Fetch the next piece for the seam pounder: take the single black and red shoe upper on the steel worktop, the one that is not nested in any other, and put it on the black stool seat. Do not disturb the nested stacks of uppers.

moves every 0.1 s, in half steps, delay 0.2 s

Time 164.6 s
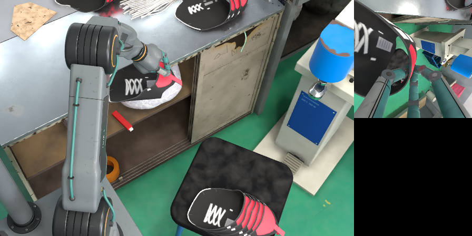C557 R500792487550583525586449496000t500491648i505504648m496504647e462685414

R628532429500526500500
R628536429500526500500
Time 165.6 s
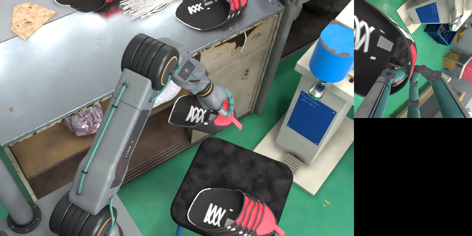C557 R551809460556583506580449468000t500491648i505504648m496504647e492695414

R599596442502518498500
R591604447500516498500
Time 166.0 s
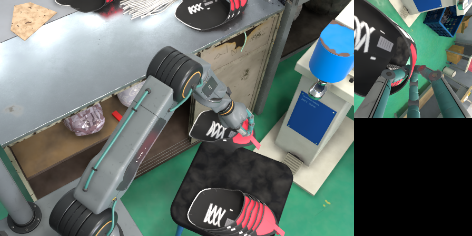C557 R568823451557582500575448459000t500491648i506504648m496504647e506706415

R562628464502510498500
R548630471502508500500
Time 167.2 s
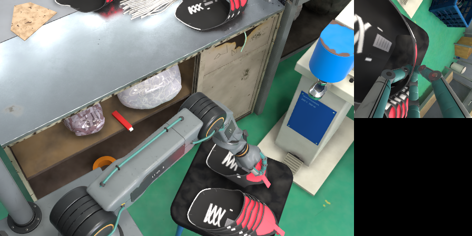C557 R587874440557582494570447452000t500491648i506504648m496504647e524753417

hold
hold
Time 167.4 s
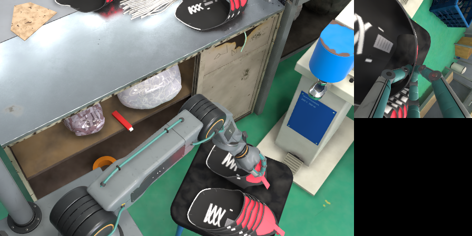C557 R587876440557582494570447452000t500491648i506504648m496504647e525756417

R500498498
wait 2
R498498498
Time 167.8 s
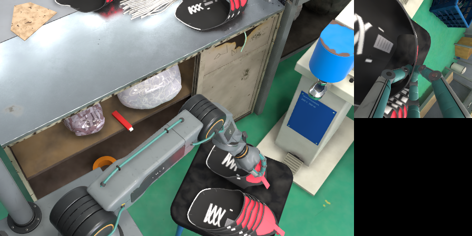C557 R587876440557582494570447452000t500491648i506504648m496504647e525756417

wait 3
Rt500533476i464478463m534479465
Rt500522484i475484476m523485477
Rt500499495i499498493m499498494
Rt500482498i517509498m481509499
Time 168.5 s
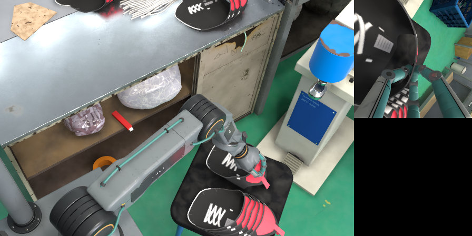C557 R587876440557582494570447452000t500491648i506504648m496504647e525756417

Rt500479500i521511500m478511501
Rt500481501i520511502m477512503
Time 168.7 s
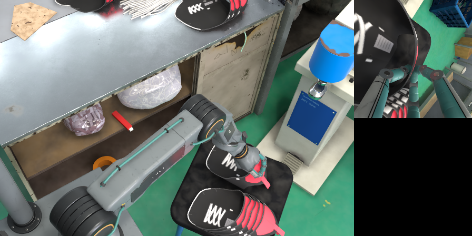C557 R587876440557582494570447452002t500489646i507504645m495505644e525756417

Rt500493500i509505501m490505501
Rm498501500
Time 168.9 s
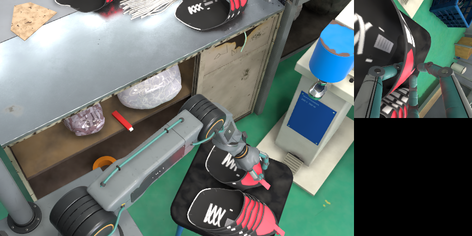C557 R587876440557582494570447452033t500474646i520512646m480512646e525756417

Rt500502500
hold
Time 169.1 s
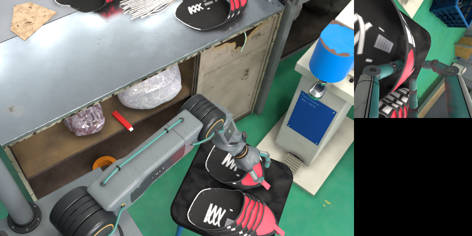C557 R587876440557582494570447452045t500469646i526515646m473515646e525756417

hold
hold
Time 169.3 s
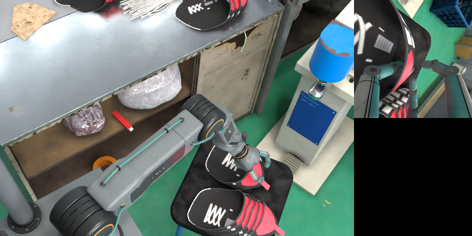C557 R587876440557582494570447452043t500471646i526515646m475515646e525756417

R498496500
R486486509
R471474520
R454458531
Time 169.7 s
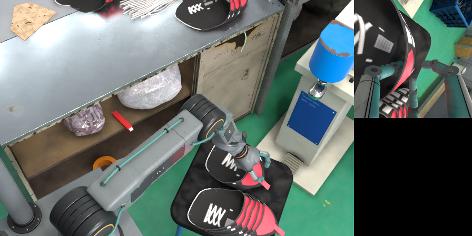C557 R587876440557582494570447452043t500471646i526515646m475515646e525756417

R442442539
R440418539
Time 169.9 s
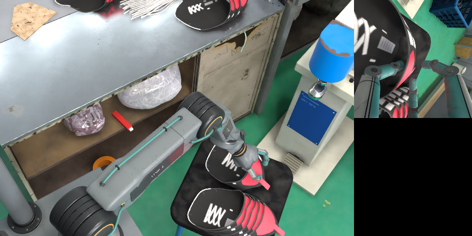C557 R586875441557582494570447452043t500471646i526515646m475515646e523754418

R442394539
R450376533
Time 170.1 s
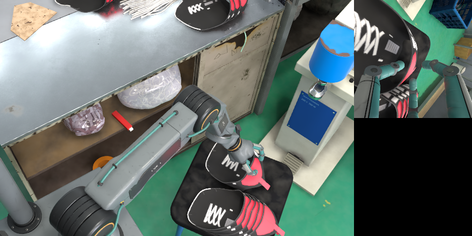C557 R580869445557582494570447452043t500471646i526515646m475515646e521750420

R456370529
R463374524
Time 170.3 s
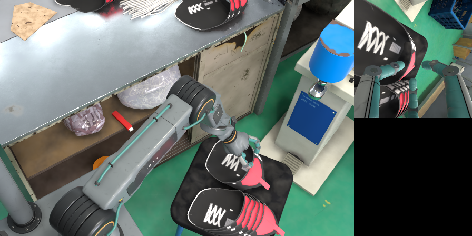C557 R577864448558582494570447452043t500471646i526515646m475515646e517743423

R469388520
R479420513
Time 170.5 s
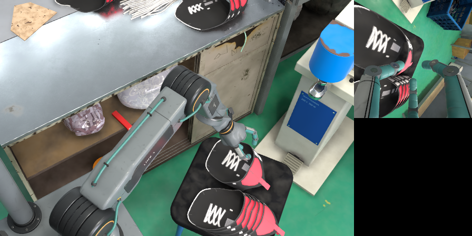C557 R572851451558582495570447452043t500471646i526515646m475515646e513733423

hold
R494482500
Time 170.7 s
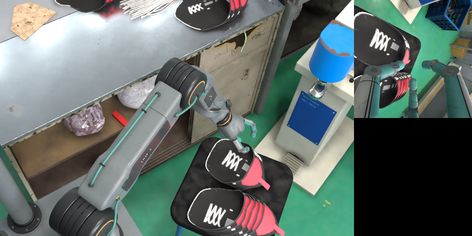C557 R570842453558582494570447452043t500471646i526515646m475515646e510725423

hold
hold
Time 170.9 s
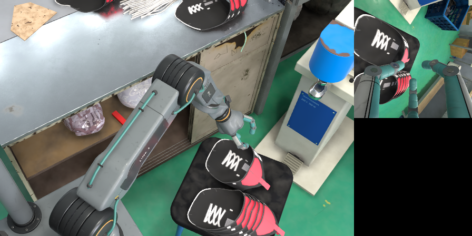C557 R569839453557582494570447452043t500471646i526515646m475515646e508721422

hold
hold
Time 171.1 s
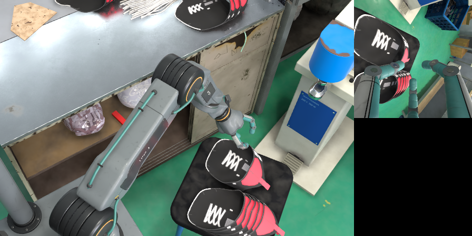C557 R569839453557582494570447452043t500471646i526515646m475515646e508721422

hold
hold
